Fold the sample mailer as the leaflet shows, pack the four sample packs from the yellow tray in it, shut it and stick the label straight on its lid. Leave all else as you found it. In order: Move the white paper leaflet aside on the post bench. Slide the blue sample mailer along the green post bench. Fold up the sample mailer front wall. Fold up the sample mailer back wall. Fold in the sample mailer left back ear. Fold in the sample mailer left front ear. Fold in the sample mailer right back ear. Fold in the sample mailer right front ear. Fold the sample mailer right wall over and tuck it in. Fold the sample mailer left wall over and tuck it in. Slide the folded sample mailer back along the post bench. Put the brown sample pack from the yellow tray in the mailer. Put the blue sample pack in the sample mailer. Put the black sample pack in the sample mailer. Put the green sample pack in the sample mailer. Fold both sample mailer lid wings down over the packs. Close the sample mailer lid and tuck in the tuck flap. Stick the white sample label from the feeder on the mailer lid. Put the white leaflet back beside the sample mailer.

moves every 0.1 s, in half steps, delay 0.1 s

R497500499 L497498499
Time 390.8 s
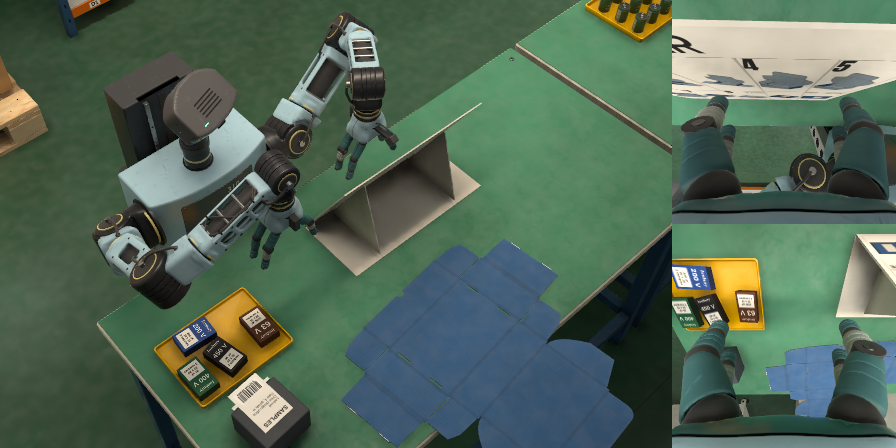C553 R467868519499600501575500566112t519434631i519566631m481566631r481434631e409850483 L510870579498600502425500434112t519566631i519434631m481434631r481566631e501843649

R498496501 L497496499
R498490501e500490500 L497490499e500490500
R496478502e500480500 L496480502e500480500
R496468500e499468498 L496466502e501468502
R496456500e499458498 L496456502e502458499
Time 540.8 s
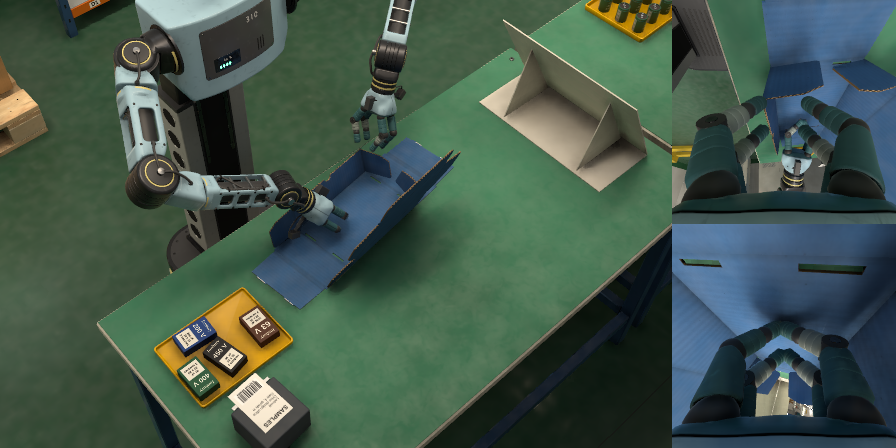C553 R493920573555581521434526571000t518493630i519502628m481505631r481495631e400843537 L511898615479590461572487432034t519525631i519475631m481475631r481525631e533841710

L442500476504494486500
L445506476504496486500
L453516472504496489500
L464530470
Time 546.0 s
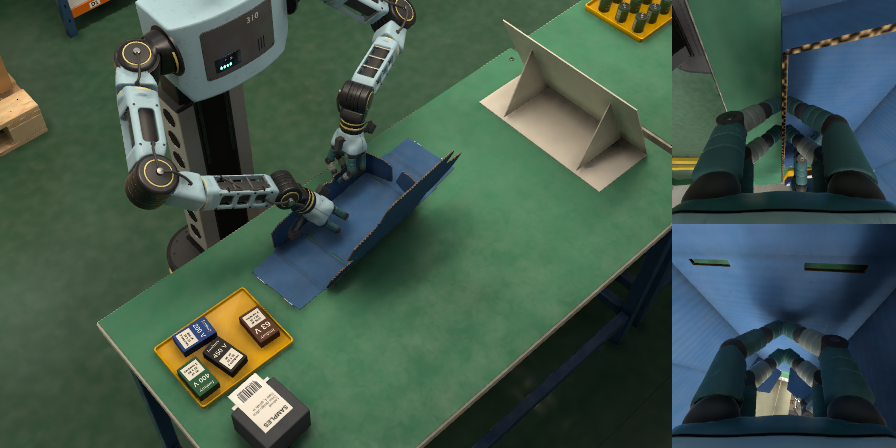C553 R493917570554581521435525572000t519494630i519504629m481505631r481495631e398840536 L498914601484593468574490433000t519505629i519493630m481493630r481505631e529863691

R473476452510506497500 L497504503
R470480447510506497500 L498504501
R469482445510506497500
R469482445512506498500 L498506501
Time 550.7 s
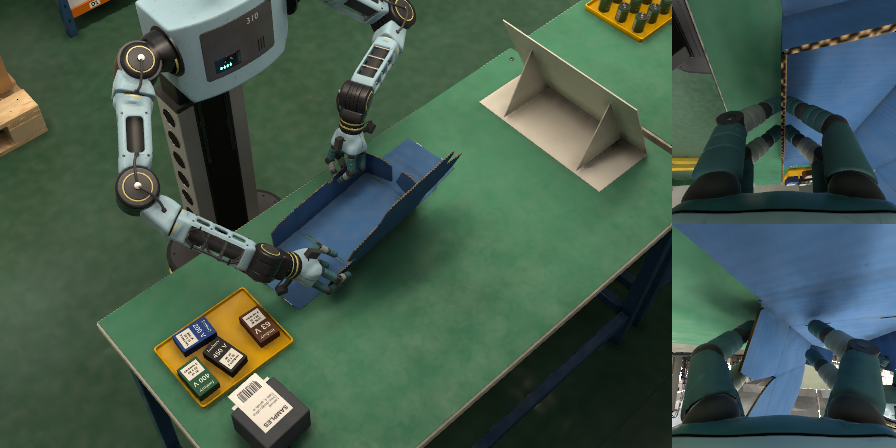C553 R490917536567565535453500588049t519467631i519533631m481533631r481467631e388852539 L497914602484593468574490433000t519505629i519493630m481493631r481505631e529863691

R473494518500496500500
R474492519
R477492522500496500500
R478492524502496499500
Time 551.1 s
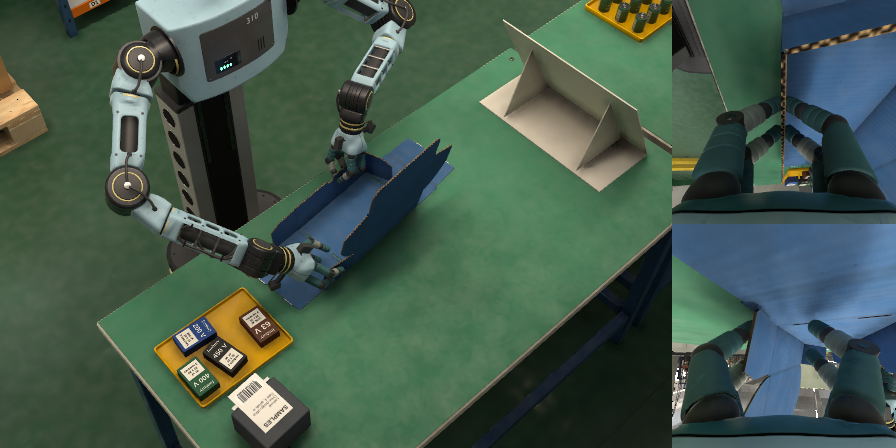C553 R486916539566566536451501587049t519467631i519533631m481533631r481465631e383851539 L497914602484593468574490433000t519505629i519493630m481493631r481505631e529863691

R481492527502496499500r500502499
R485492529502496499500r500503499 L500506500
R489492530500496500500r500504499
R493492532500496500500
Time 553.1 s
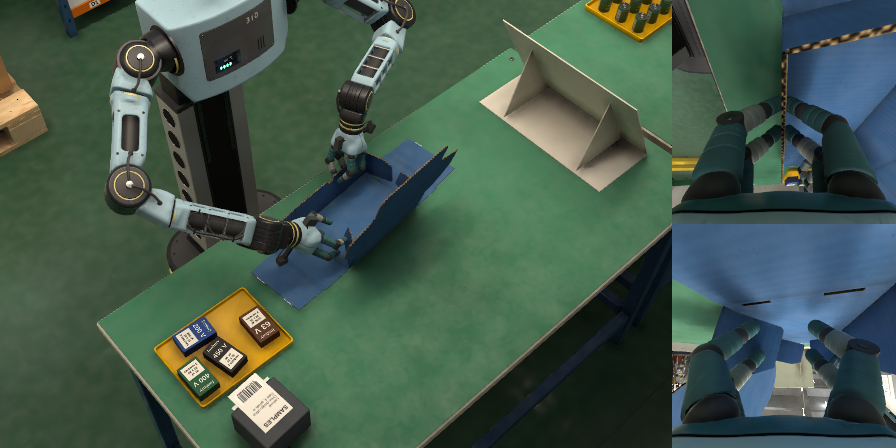C553 R489914556563565543444500583050t519467631i519533631m481533631r481469631e385850539 L497914601484593468574490433000t519505629i519493630m481493631r481505631e528863691

Rr500497500
hold
hold
Rr500498500
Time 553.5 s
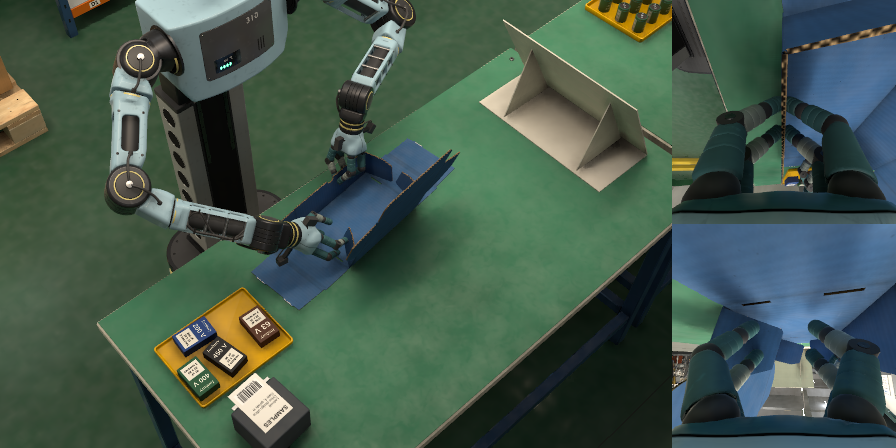C553 R489914556563565543444500583050t519467631i519533631m481533631r481467631e385850539 L497914601484593468574490433000t519505629i519493630m481493631r481505631e528863691

hold
R492498497
R477498485
R465500475r500499501
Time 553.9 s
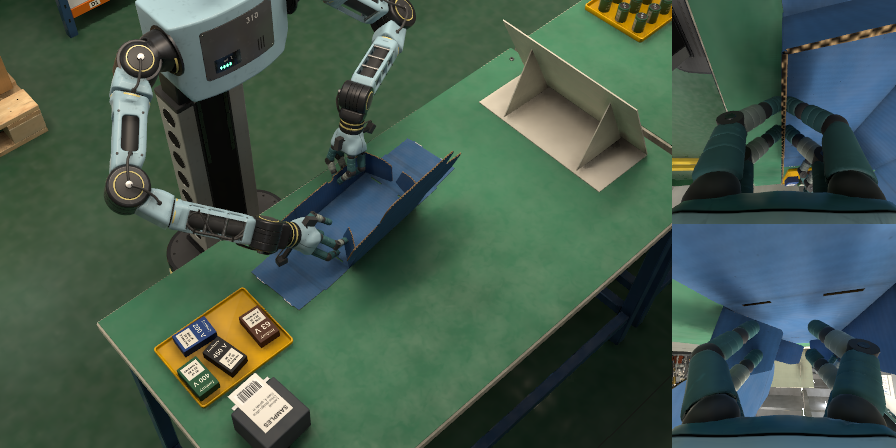C553 R488914555563565542444500583050t519467631i519533631m481533631r481467631e384850538 L497914601484593468574490433000t519505629i519493630m481493631r481505631e528863691

R460500468e469492498
R459498467
R458496470r500501500
R457492471
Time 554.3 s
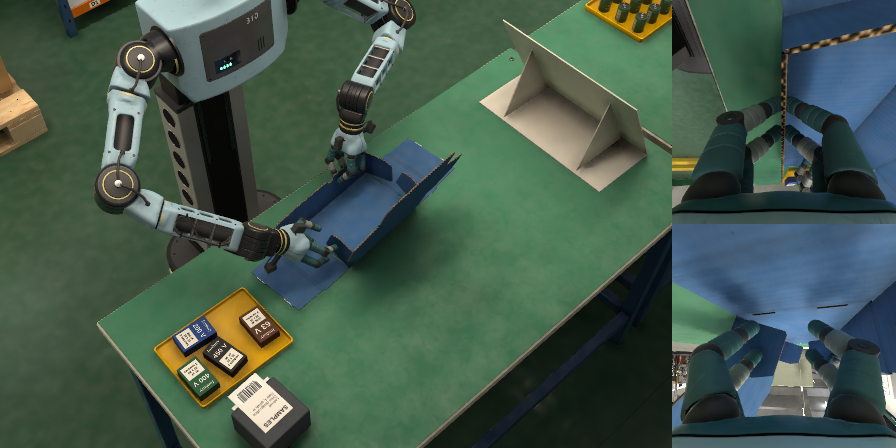C553 R481914549563565542444500583050t519467631i519533631m481533631r481466632e378849538 L497914601484593468574490433000t519505629i519493630m481493631r481505631e529863691

R455488472 Lt500482490i500536473m500536472r500462468
R454486474
R454484476
R460486481 L500506500
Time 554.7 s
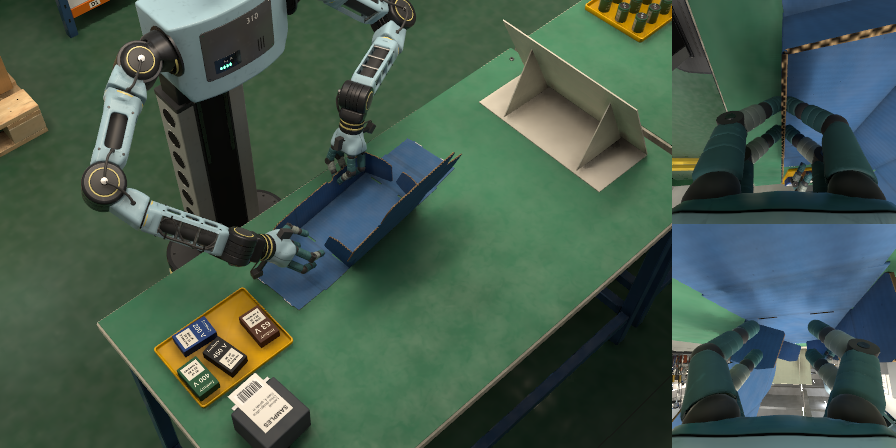C553 R473911544563565542444500583050t519467631i519533631m481533631r481467631e372847539 L497914602484593468574490433000t519505630i519493630m481493630r481505631e529863691

hold
hold
L500504500
hold
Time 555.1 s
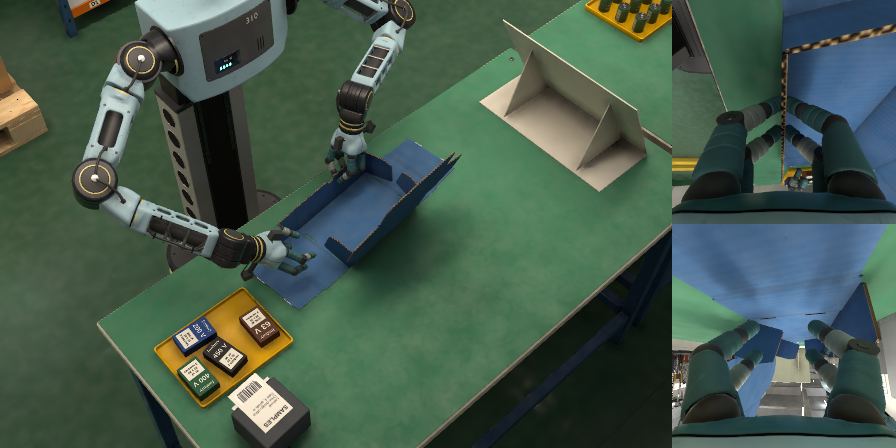C553 R470910543563565542444500583050t519467631i519533631m481533631r481467631e369846539 L497914601484593468574490433000t519505630i519493630m481493630r481505631e529863691

hold
R480490501497496503500t500505500i500495500m500495500r500505500 L498506501
R464482501494494508500
R450476500491490511500t500505500i500495500m500495500r500505500e469464498 L498504501
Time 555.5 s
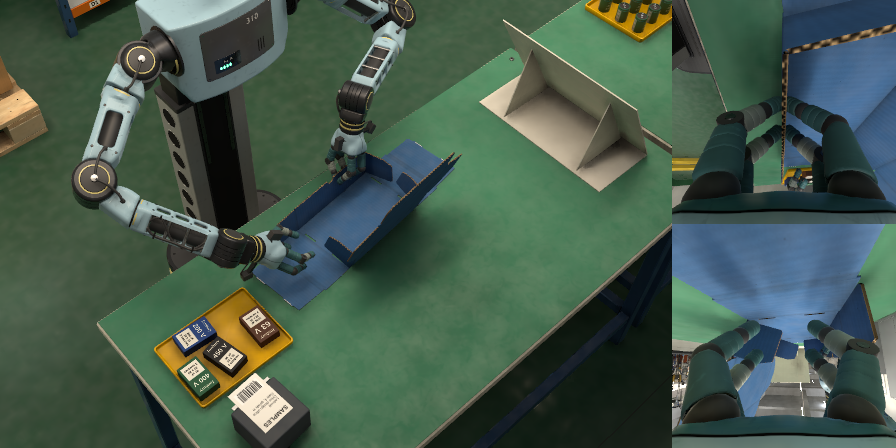C553 R468909543561567543443501582044t519470631i519530631m481530631r481469631e367845539 L497914601484593468574490433000t519505630i519493630m481493630r481505631e529864691

R449476502491490511500t500505500i500495500m500495500r500505500
R449478504491488511500t500504499i500495499m500494499r500506499
R450478509492488512500t500512497i500482495m500482495r500518495
R453480519493490511500t500504499i500494499m500494499r500506499
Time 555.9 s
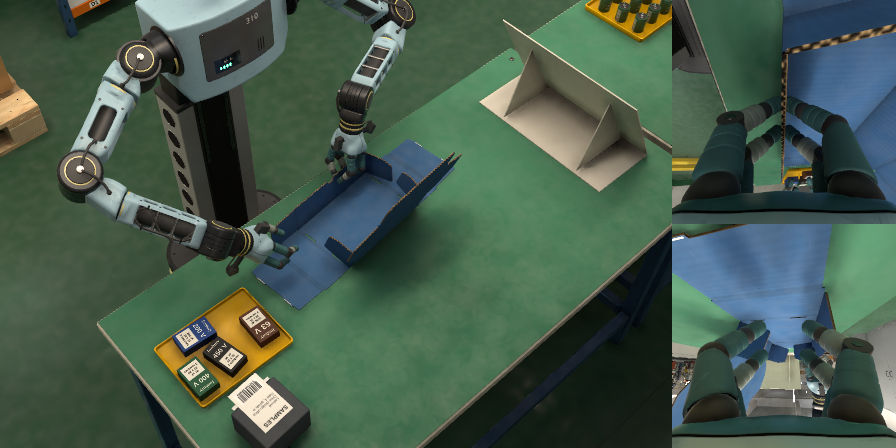C553 R459905544554573542438501578030t519476630i519523630m481523630r481477630e362839539 L497914601484594468574490433000t519505630i519493630m481493630r481505631e529864691

R457482529493490511500t500499501i500502501m500502501r500498501
R462486535493490511500
R467490539492490509500
R480502538494492508500
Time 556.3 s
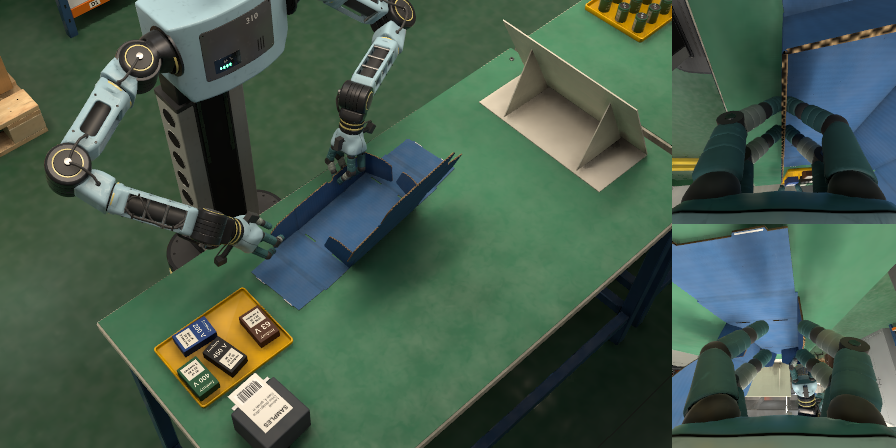C553 R452903549547578541434501575032t519476631i519524631m481524631r481476631e357835540 L497914601484594468574490433000t519505630i519493630m481493630r481505631e529864691

R494514536497494505500r500499500
R509528532
R519538528
R524544525
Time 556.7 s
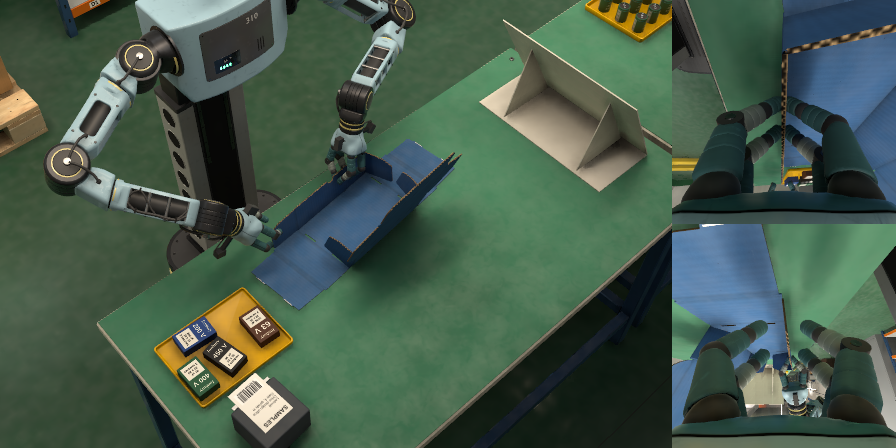C553 R453907554544579541432500573033t519476631i519525631m481525631r481475631e358837540 L497914601484594468574490433000t519505630i519493630m481493630r481505631e529864691

R525546523
R528546523e538522492
R527542522
R520528514
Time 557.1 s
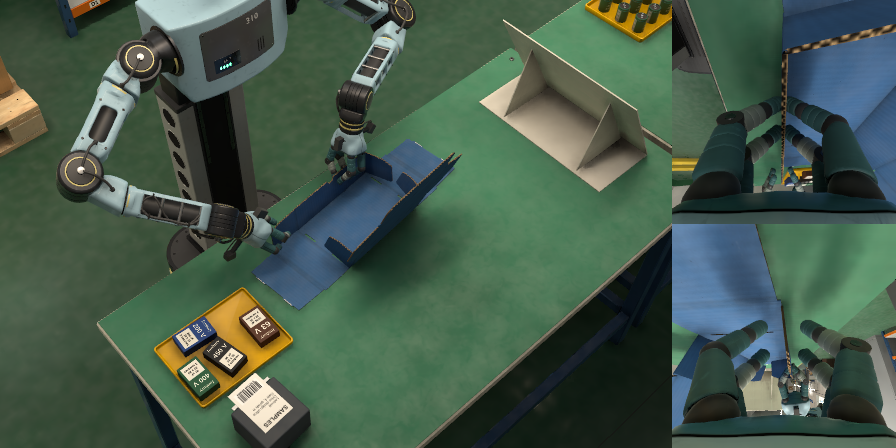C553 R457915558544579542431500573033t519476631i519525631m481525631r481475631e364841539 L497914601484594468574490433000t519505630i519493630m481493630r481505631e528863691

R509514508 L500506503
hold
hold
L500504500
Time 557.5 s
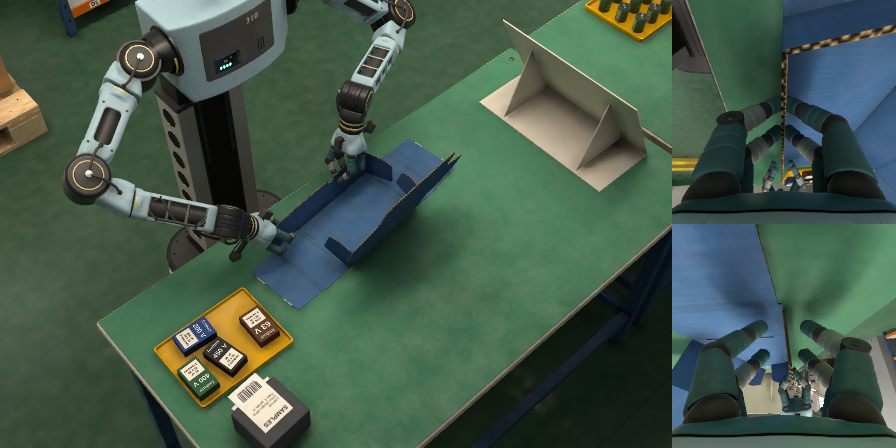C553 R458917559544579541432500573033t519476631i519525631m481525631r481475631e365842539 L497914601484593468574490433000t519505630i519493630m481493630r481505631e528863691

hold
R506498498
R511498491 L498506501
R517496483
R516496479 L500504503
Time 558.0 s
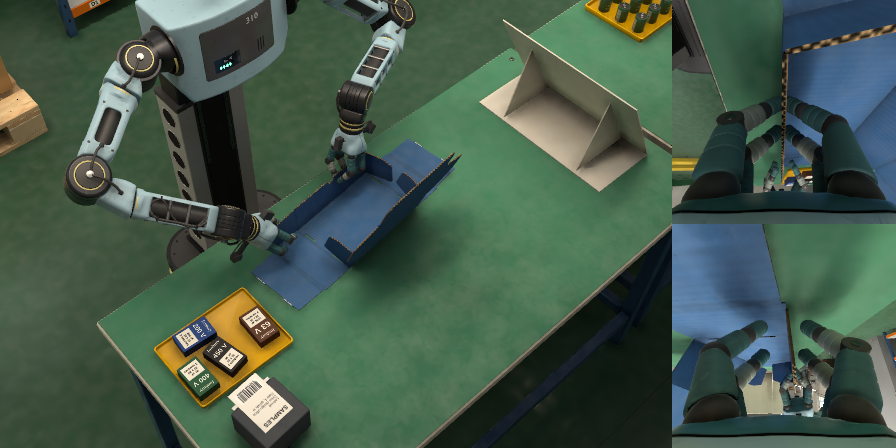C553 R460916558544580541432500573033t519476631i519525631m481525631r481475631e367843538 L497914601484593468574490433000t519505630i519493630m481493630r481505631e528863691

R516496476
R516496476500498500500
R517496477
R517496477 L498506501
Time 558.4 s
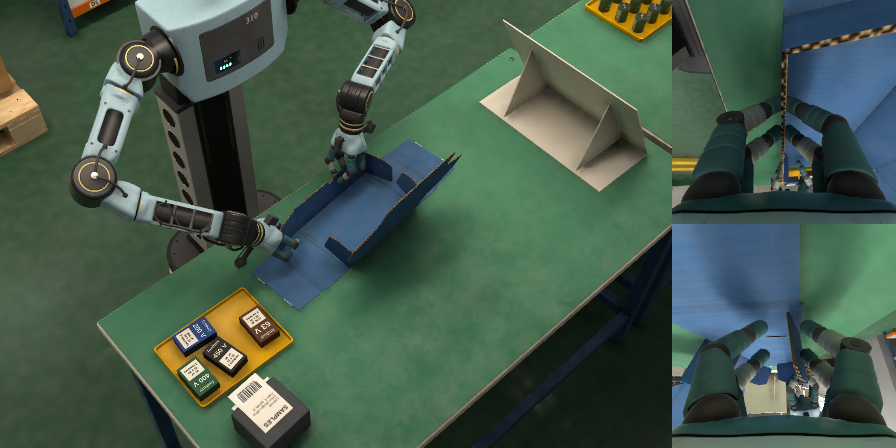C553 R463916554544579542431500572033t519476631i519525631m481527632r481475631e370843538 L497914601484593468574490433000t519505630i519493630m481493630r481505631e529863691

R520498477m500497499
R523498483m500496499
R526498488499498498500 L500504503
R528498489m500495499
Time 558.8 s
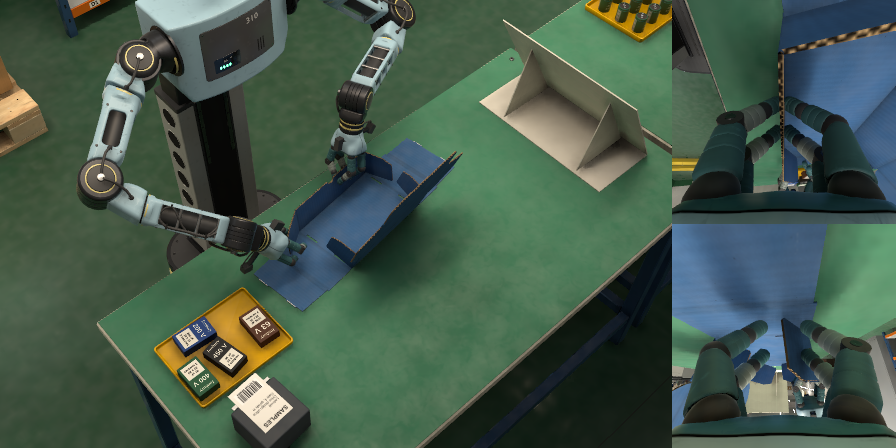C553 R466916550544579542430500572033t519476631i519525631m481528631r481475631e373844537 L497914601484593468574490434000t519505630i519493630m481493630r481505631e528863691

R529498494m500494499
R530498498 L500506503
R531498502m500494499
R531496505
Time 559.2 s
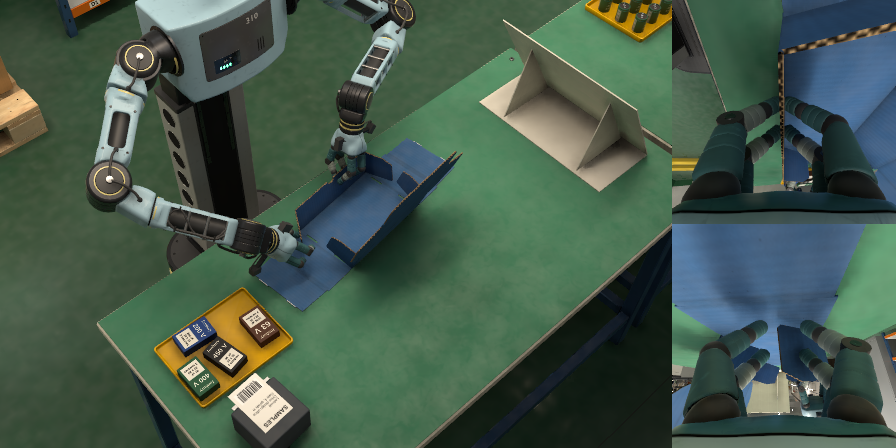C553 R471915549544579543430500571033t519476631i519525631m481525631r481475631e378846537 L497914601484593468574490434000t519505630i519493630m481493630r481505631e528863691

R531496508498498501500 L500504503t500482491m500536472r500462467
R529496512e531498497
R523498512
Rm500499499
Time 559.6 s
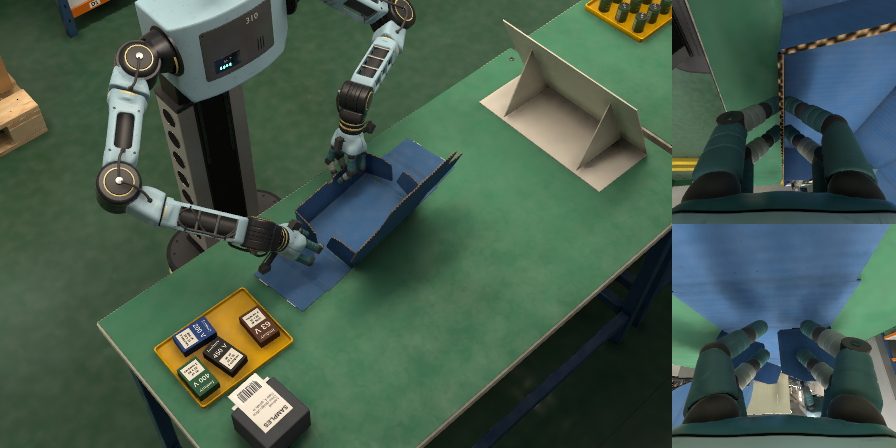C553 R476915551543580543429500570033t519476631i519525631m481522631r481475631e383846537 L497914601484594468574490434000t519505630i519493630m481493630r481505631e528863691

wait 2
Rm500501500 L500506503
R501498502
Rm500502501
Rm500502501 L500504503
Rm500503501
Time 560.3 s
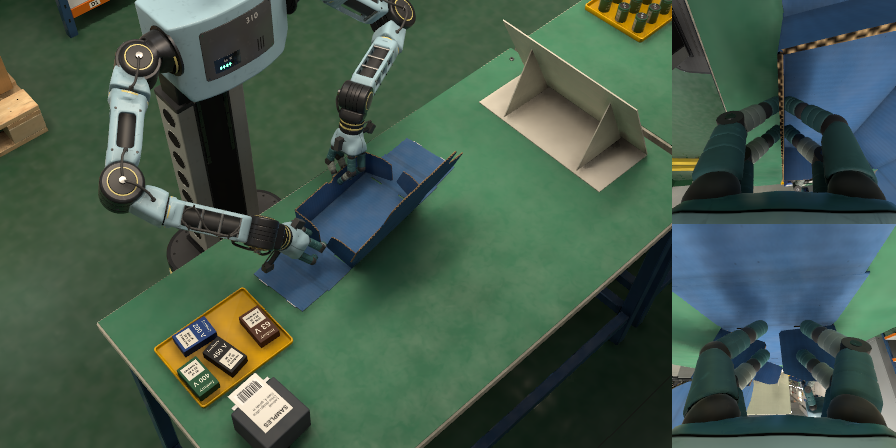C553 R477915551543580543429501570033t519476631i519525631m481523630r481475631e383846537 L497914601484594468574490434000t519505630i519493630m481493630r481505631e528863691

R503498503m500503501
hold
hold
Rm500502501
Rm500502501
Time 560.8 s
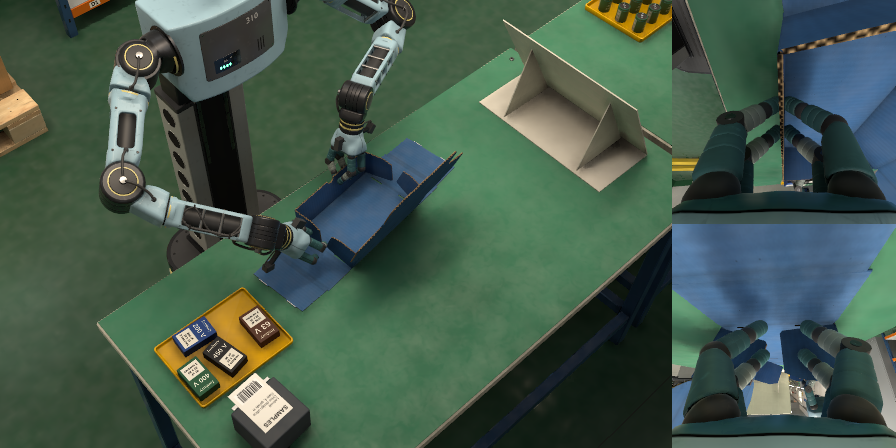C553 R477915551543580543429501570033t519476631i519525631m481525631r481475631e383846537 L497914601484594468574490434000t519505630i519493630m481493630r481505631e528863691

hold
R498500504t500505500i500495500m500495500r500505500
R497500508500496500500m500494500
R495500515500490500500t500505500i500495500m500494500r500505500
R494498518500486500500t500505500i500495500m500494500r500505500
R494498521500484500500t500505500i500495500m500494500r500505500
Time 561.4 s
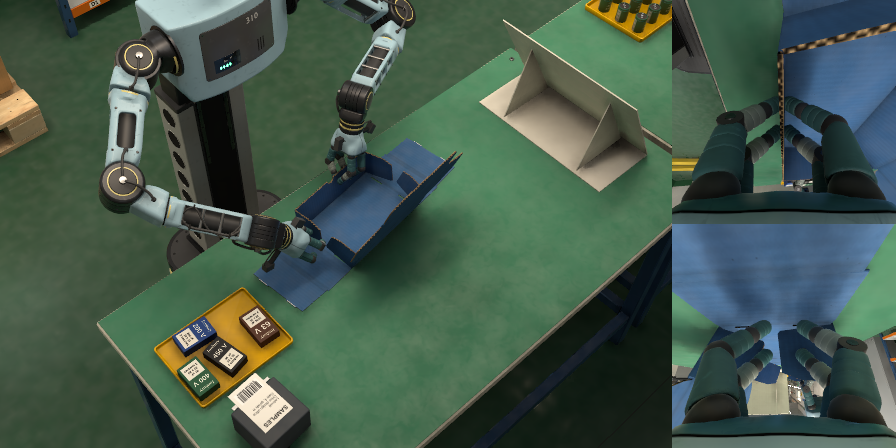C553 R477915552541580544427501568023t519481631i519520631m481519631r481480631e384846537 L497914601484594468574490434000t519505630i519493630m481493630r481505631e528863691

R496500520500484500500t500505500i500495500m500494500r500505500
R498500520500484500500t500505500i500495500m500495500r500505500
R503500519t500505500i500495500m500495500r500505500
R507500520t500505500i500495500r500505500
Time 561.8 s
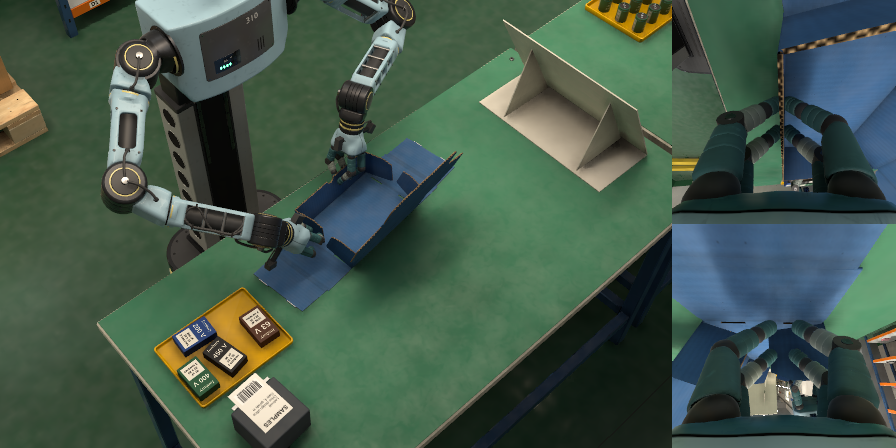C553 R476915555537580548421501561012t519487631i519515631m481512631r481485631e385846537 L497914601484594468574490434000t519505630i519493630m481493630r481505631e528863691

R510500521500498500500t500501500i500499500m500499500r500501500
R511500519t500506498i500491497m500491497r500509497
R511500519t500511495i500484493m500483493r500516493
R511498519t500513494i500481491m500481491r500519491
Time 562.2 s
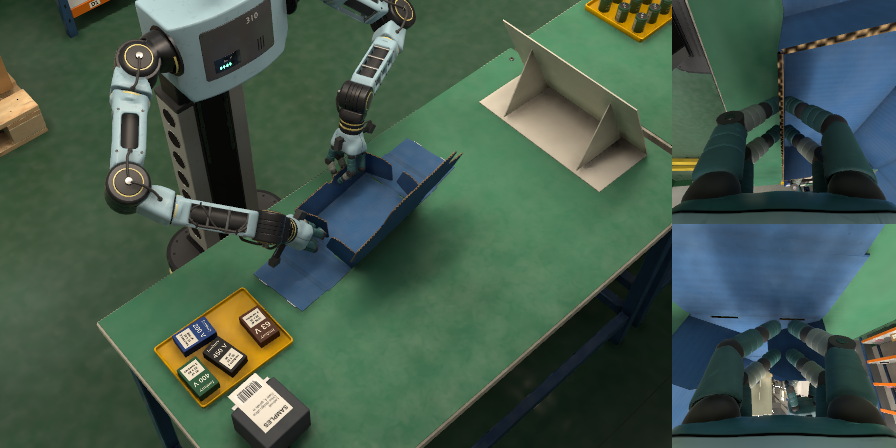C553 R478915558536580548420500560001t519492630i519509630m481507630r481491630e387847537 L497914601484594468574490434000t519505630i519493630m481493630r481505631e528863691

R510498521t500497502i500503502m500504502r500498502
R508498519t500496502
Rm500505502
R502498509t500499500 L498506501
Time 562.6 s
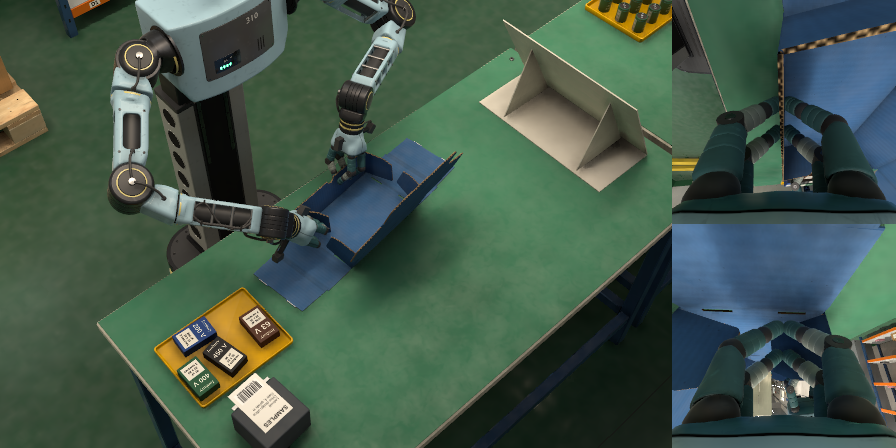C553 R479915561537580548420501560001t519491631i519508631m481506630r481491631e388847537 L497914601484594468574490434000t519505630i519493630m481493630r481505631e528863691

Rm500504501
L498504501
Rm500504501
hold
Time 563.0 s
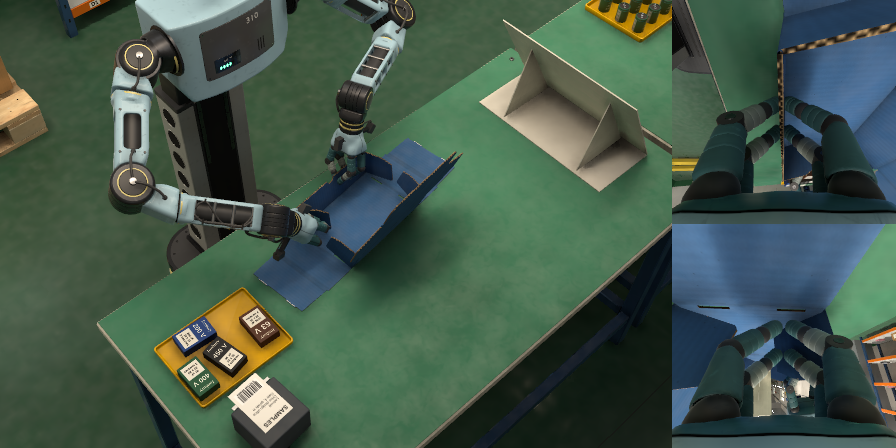C553 R480915562537580548420501560002t519491631i519509631m481508631r481490632e388847537 L497914601484594468574490434000t519505630i519493630m481493630r481505631e528863691

Rm500504501
R498500501
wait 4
R498500501
hold
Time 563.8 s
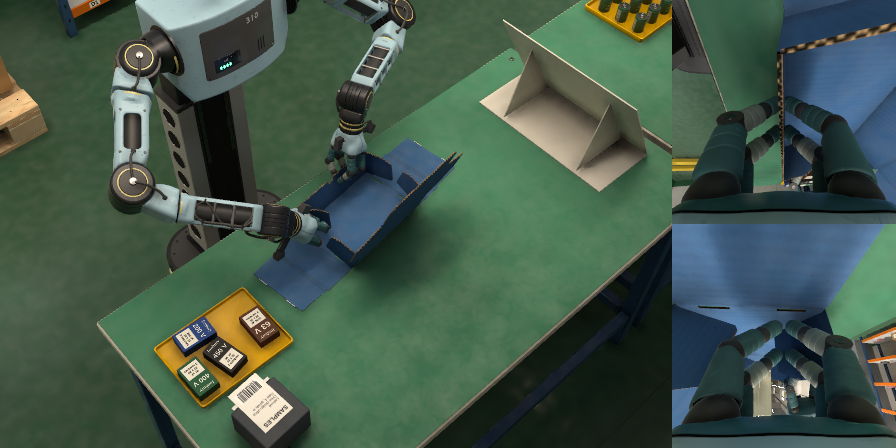C553 R479915562537580548420500560002t519491631i519509631m481509631r481490632e388847537 L497914601484594468574490434000t519505630i519493630m481493630r481505631e528863691

Rm500503501
R498500501m500503502
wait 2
R498500501
Lt500482490r500461466
R492498494t500491500i500509500m500512500r500492499
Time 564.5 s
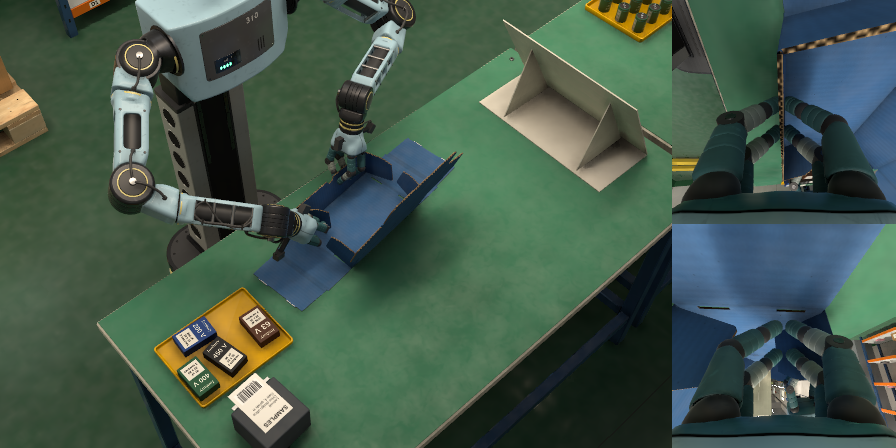C553 R479915562537580548420500560002t519491631i519509631m481510632r481490632e388847537 L497914601484594468574490434000t519505630i519493630m481493630r481505631e528863691

R482494482m500514500
R471486469m500514499e476484494
R463478460m500510499r500496500
R460468456505504503500
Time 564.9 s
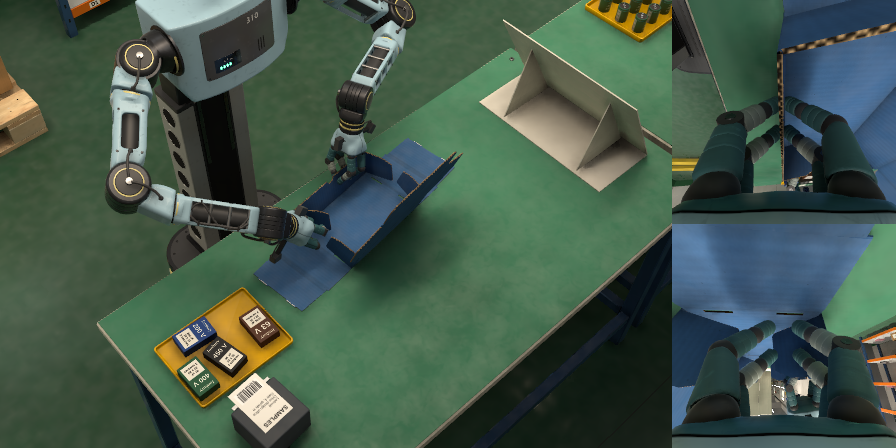C553 R476914559537580548420501560018t519483631i519517631m481521631r481483631e384845536 L497914601484594468574490434000t519505630i519493630m481493630r481505631e528863691

R458458454515512508500m500501500
R460456456523520515500m500495500
R463456460528524518500m500493500
R469462463530526519500
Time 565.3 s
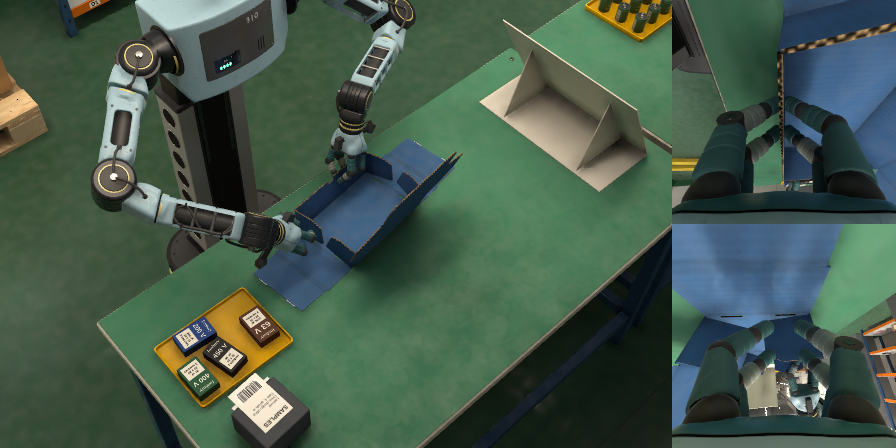C553 R469907551536577552425491566020t519482631i519518631m481523631r481482631e378842536 L497914601484594468574490434000t519505630i519493630m481493630r481505631e528863691

R474472467530526519500
R480480467530526519500
R484486469530526519500
R485488470530526519500
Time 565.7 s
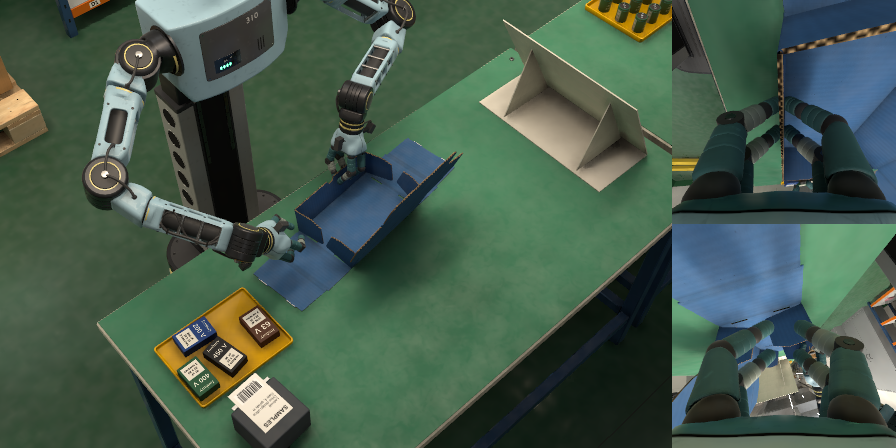C553 R465902545537572559438471573020t519482631i519518631m481518631r481482631e376842536 L497914601484594468574490434000t519505630i519493630m481493630r481505631e528863691

R485490470530526519500
R485490470528526518500e504496499 L498506501
R485488470528526518500
R485488470528526518500 L498504501
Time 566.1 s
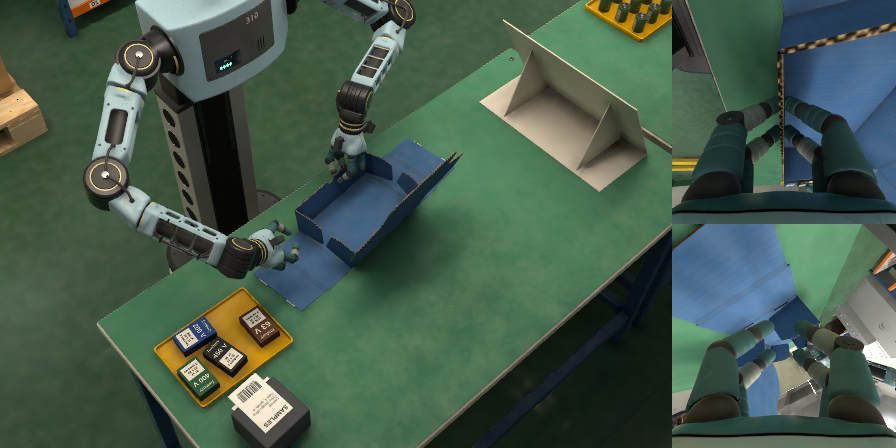C553 R463900539539565565454452575020t519482631i519518631m481518631r481482631e377841536 L497914601484594468574490434000t519505630i519493630m481493630r481505631e528863691

R485488470530526519500
R485488470530526519500
R484490472530528519500
R484496472528526518500
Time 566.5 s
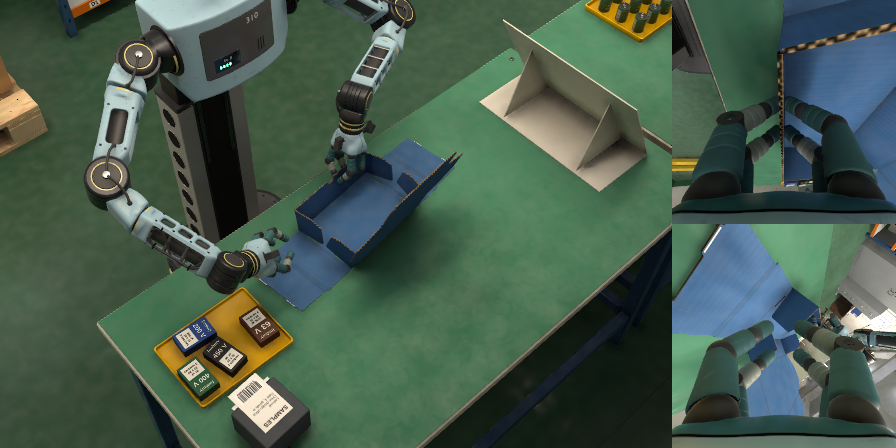C553 R461898534542558570472435571020t519482631i519518631m481518631r481482631e377842536 L497914601484594468574490434000t519505630i519493630m481493630r481505631e528863691

R484502469528526518500
R484508469528526518500
R484510469530526519500
R483512467530526519500
